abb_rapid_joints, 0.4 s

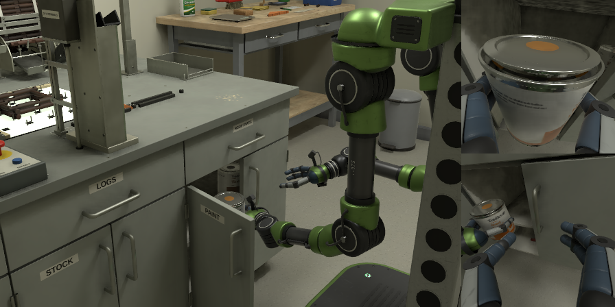R joints 6 -25 114 74 -69 18, 471 -107 532, 88 32 -34, 34 -94 0, 71, tips 0 -45 145, 12 44 147, -12 44 147. L joints -12 -11 83 111 -27 -20, 574 99 454, 99 4 -17, 4 -100 0, 96, tips 0 57 146, 12 -55 147, -12 -56 147. Torso joints 267. Camera -420 1313 1310, 58 -72 -38, -78 -63 0
T_ROB_R: MoveAbsJ [6.4,-24.7,113.6,74.3,-68.7,18.1], vmax, fine, tool0;
T_ROB_R: g_MoveTo 71.3;
T_ROB_R: Set_thumb [0.0,-44.9,145.4];
T_ROB_R: Set_index [11.5,43.6,146.7];
T_ROB_R: Set_middle [-11.5,43.5,146.7];
T_ROB_L: MoveAbsJ [-12.5,-11.3,83.0,111.0,-27.3,-20.5], vmax, fine, tool0;
T_ROB_L: g_MoveTo 95.6;
T_ROB_L: Set_thumb [0.0,56.9,145.7];
T_ROB_L: Set_index [11.5,-55.1,147.3];
T_ROB_L: Set_middle [-11.5,-56.5,147.2];
Set_torso [267.4];

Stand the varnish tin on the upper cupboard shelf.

T_ROB_R: MoveAbsJ [6.4,-24.8,113.6,74.3,-68.7,18.0], vmax, fine, tool0;
T_ROB_R: Set_thumb [0.0,-45.1,145.4];
T_ROB_R: Set_index [11.5,43.1,146.7];
T_ROB_R: Set_middle [-11.5,43.9,146.7];
T_ROB_L: MoveAbsJ [-10.1,4.7,65.4,112.3,-28.4,-22.0], vmax, fine, tool0;
T_ROB_L: g_MoveTo 80.6;
T_ROB_L: Set_thumb [0.0,20.7,143.5];
T_ROB_L: Set_index [11.5,-23.0,145.5];
T_ROB_L: Set_middle [-11.5,-23.1,145.4];
